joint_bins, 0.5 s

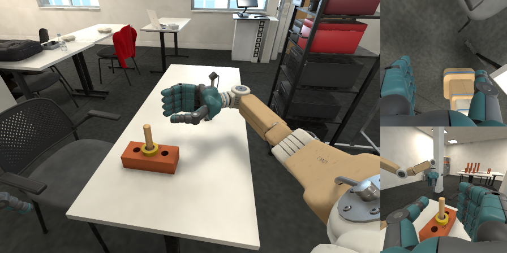R joints 35 49 52 133 -92 2, 618 -349 219, 26 97 0, 96 -26 2, 75, tips 0 -53 181, 43 48 184, 14 48 184, -14 48 184, -43 48 184. L joints 54 16 65 18 -116 100, 651 242 55, -5 0 -100, 0 -100 0, 156, tips 0 97 180, 43 -93 183, 14 -93 183, -14 -93 183, -43 -93 183. Torso joints 394. Head -36 36. Camera 113 -54 576, 65 -47 -59, -59 -81 0

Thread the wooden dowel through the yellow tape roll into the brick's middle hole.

128 133 132 132 129 133 123 128 128 128 128 128 128 128 128 128 128 128 128 128 128 128 128 128 128 128 128 128 255 128 128 128 128 128 128 128 128 128 128 128 128 128 128 128 128 128 128
